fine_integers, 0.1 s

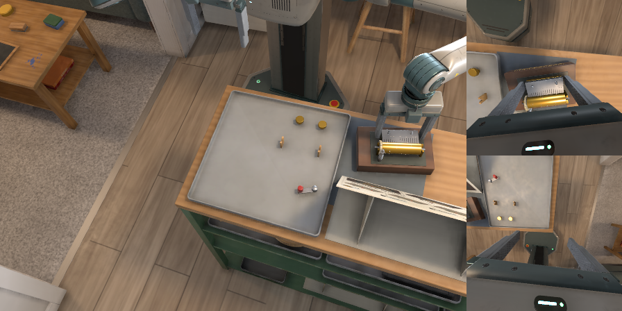R 442 11 1185, 0 0 -100, 0 -100 0, 128. L 396 505 920, 0 0 -100, -33 95 0, 106. Camera 1069 470 1955, -37 -31 -87, -43 89 -14
44180,1134,118546,31395,-1,-36,12800,39610,50510,92007,-5182,30979,13,10562

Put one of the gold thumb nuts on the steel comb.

44189,1132,118544,31404,-4,-35,12800,39623,50562,94276,-5177,30978,10,10562
